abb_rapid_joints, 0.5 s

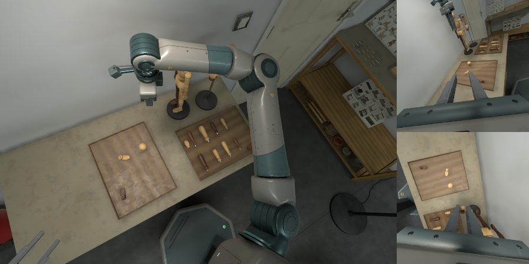R joints 114 53 -97 94 -78 99 2, 623 -368 368, 8 -2 -100, 63 -77 6, 20. L joints 52 51 -34 109 -68 67 -55, 593 159 325, 14 -88 -45, -96 -1 -28, 38. Torso joints 743. Base. Camera 352 -104 1028, 7 -37 -93, -84 -53 14
T_ROB_R: MoveAbsJ [114.3,52.5,-96.7,93.8,-78.2,98.7,2.0], vmax, fine, tool0;
T_ROB_R: g_MoveTo 20.5;
T_ROB_L: MoveAbsJ [52.2,51.5,-34.2,108.9,-68.2,66.8,-55.0], vmax, fine, tool0;
T_ROB_L: g_MoveTo 37.8;
Set_torso [742.9];
Set_base [0.0,0.0,0.0];

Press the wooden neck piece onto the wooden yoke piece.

T_ROB_R: MoveAbsJ [124.7,60.6,-97.7,89.8,-76.8,108.9,-15.2], vmax, fine, tool0;
T_ROB_R: g_MoveTo 0.0;
T_ROB_L: MoveAbsJ [52.2,51.5,-34.3,108.9,-68.3,66.8,-55.0], vmax, fine, tool0;
Set_base [-0.1,0.0,0.0];
